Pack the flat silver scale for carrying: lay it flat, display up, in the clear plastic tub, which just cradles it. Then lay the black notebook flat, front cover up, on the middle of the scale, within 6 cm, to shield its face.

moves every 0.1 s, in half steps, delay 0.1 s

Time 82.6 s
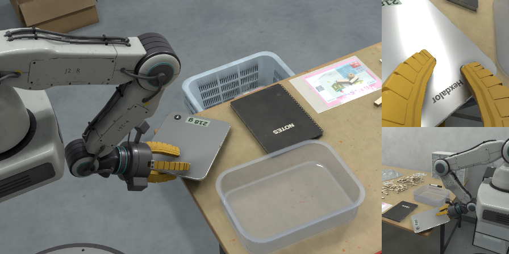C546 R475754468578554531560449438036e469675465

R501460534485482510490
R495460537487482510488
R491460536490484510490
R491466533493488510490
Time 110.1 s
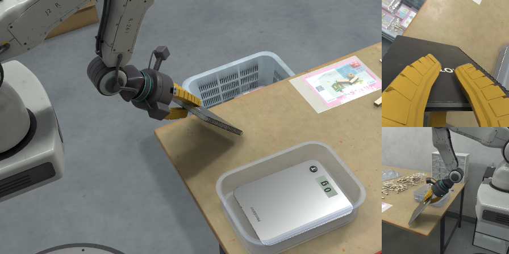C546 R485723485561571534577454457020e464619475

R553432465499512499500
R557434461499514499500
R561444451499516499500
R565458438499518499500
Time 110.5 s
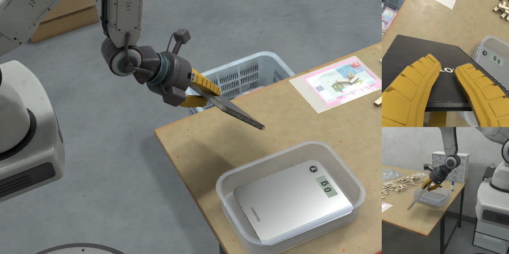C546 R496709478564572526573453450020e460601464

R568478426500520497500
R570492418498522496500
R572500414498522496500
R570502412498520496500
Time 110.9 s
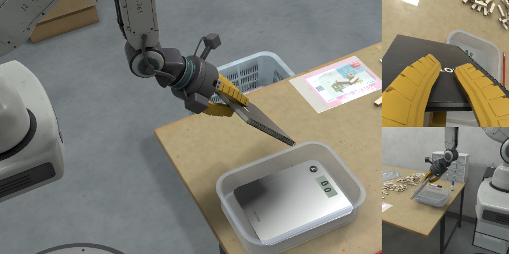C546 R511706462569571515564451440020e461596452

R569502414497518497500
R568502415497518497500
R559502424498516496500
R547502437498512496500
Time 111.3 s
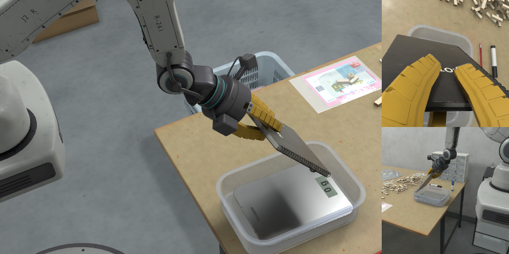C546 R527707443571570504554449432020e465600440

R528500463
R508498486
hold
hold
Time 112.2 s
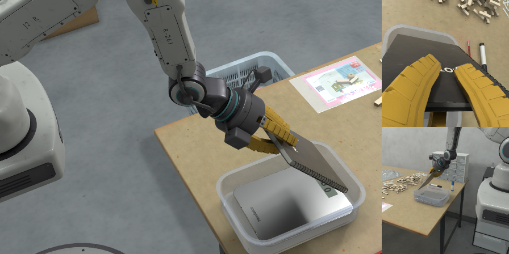C546 R530710438574568501549448430020e468605437

R500556508503502489500
R504558507503500489500
R507558504503500491500
R506550500503502494500
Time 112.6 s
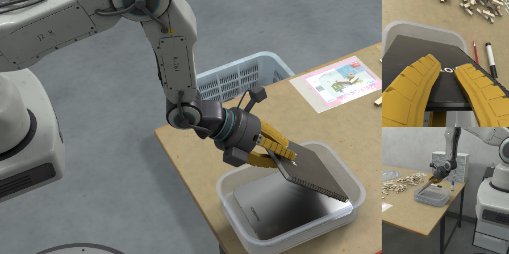C546 R531721439578563502545446429020e473615438

R501538493
R494530486501504499514
R490526482501504499506
R488528483501504496509
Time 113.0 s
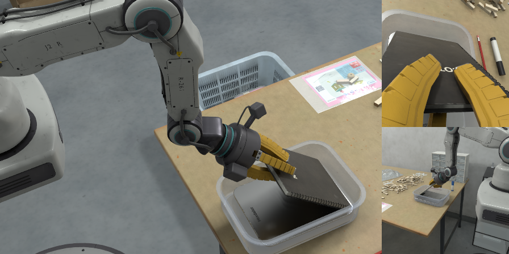C546 R531730437579561501542446427020e477627437

R488534486503504491500
R486540486504506490503
R487540488504506487500
R487536490504506487503
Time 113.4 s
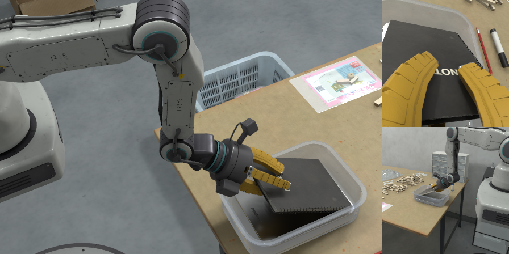C546 R528738434583555499535445424030e479638435

R487534493504504493500
R490528493503504500509
R493522496502502507500
R494516497500500514513
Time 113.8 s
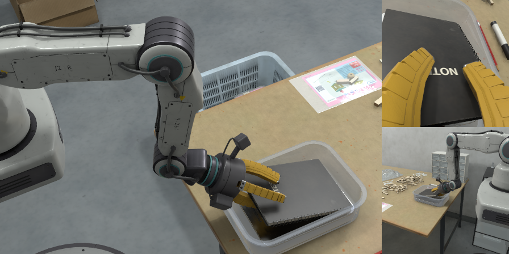C546 R526744433585553498532446422045e480645434

R494512497499500518500
R493508496498500517513
R491506497499498516500
R491502497497498514510
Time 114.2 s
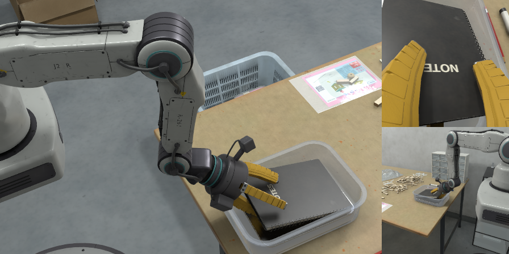C546 R525747433578563498538450423067e480643434

R494502497497498514500
R496502496497498514510
R497500494497498514500
R496502496496498516511
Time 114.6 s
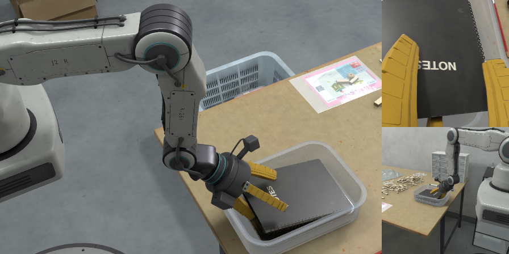C546 R523747432570571498545453424085e479637433

R497504497496496516500
R499504499496496516507
R499504499497496514500
R501504499499496513503
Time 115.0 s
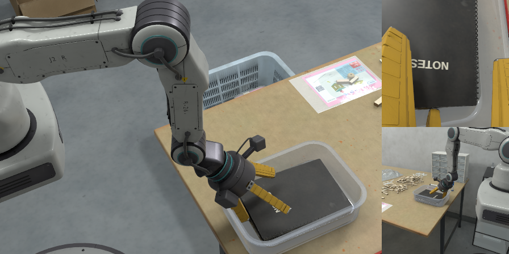C546 R523748432562579498552457427097e479634433

R501504499499496513500
R499506499497498514500
R499508499499498516500
R499508499499498516500
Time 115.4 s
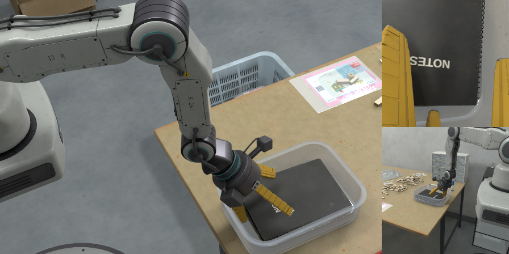C546 R523749431555584498557461428100e478633433

R499506499500498517500
R496506499500500517500
R497504497502500518500
R497502497500500514500
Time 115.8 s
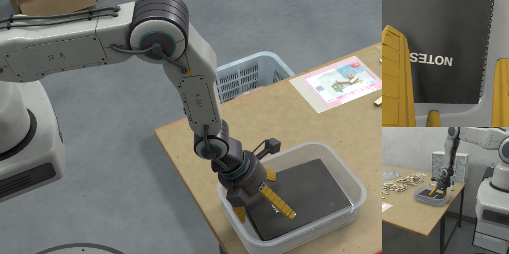C546 R523751431542591498563470428100e478632433

R499498499
R497498500500500503500
hold
hold
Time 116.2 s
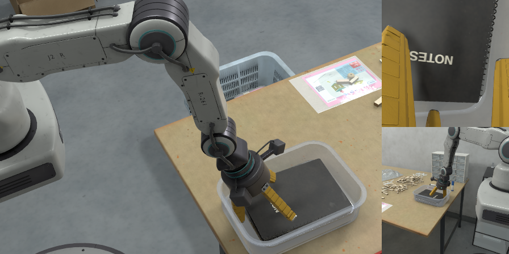C546 R523751431539592498564472428100e478632433

R500488500
R501474499
R504456498
R506446497
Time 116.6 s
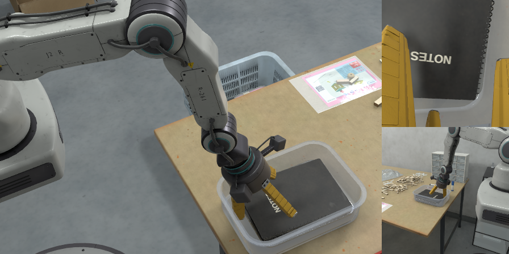C546 R523747431539592498564472428100e478629433

R507436498
R508432500
R506436500
R506448500
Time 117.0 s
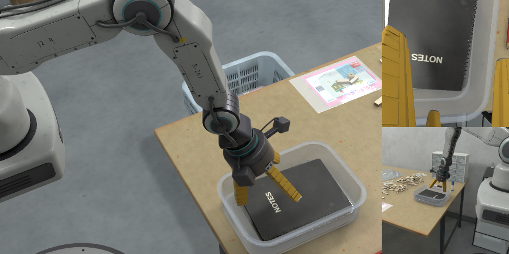C546 R525733431539592498564472428100e475618433

R503470500
hold
hold
hold
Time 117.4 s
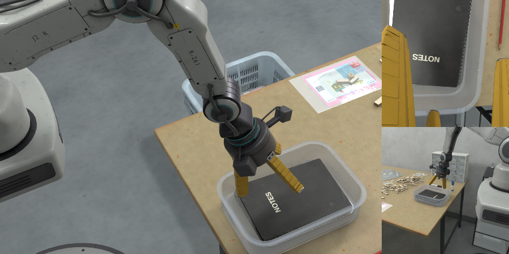C546 R525728431539592498564472428100e472612433

hold
hold
hold
hold
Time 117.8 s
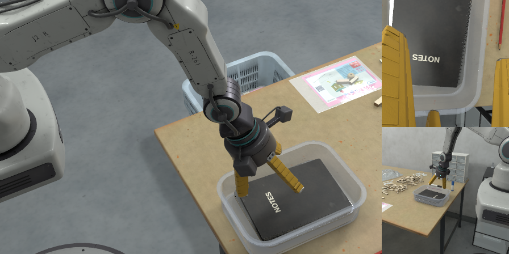C546 R525728431539592498564472428100e472612433

hold
hold
hold
hold
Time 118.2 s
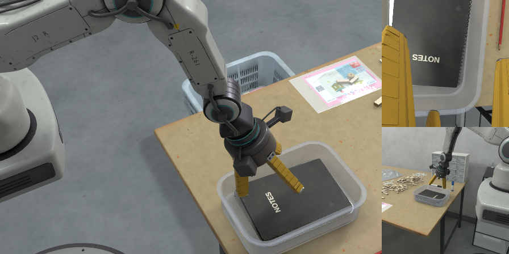C546 R525728431539592498564472428100e472612433

done
